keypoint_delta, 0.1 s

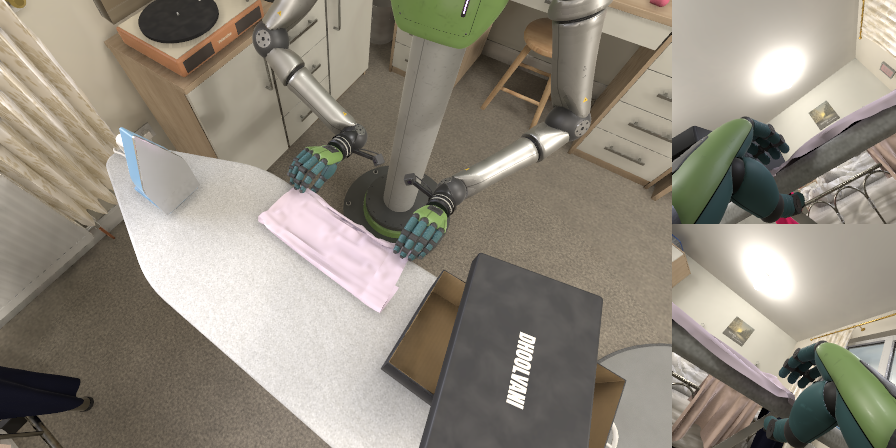R -89 715 465, -56 38 -74, -22 -92 -31, 51, tips 15 14 124, 21 79 125, 4 80 125, -12 80 122, -28 82 109. L 126 714 302, -56 36 -75, 20 93 30, 51, tips 15 -14 125, 21 -80 125, 4 -80 125, -13 -80 122, -27 -82 109. Camera 1588, -2 89 46, 100 2 0

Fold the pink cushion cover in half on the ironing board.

R500487500499497499501505501t500502500i500499500m500499500r500497500l500497500 L500488501500494499502503501t500497500i500502500m500501500r500503500l500503500
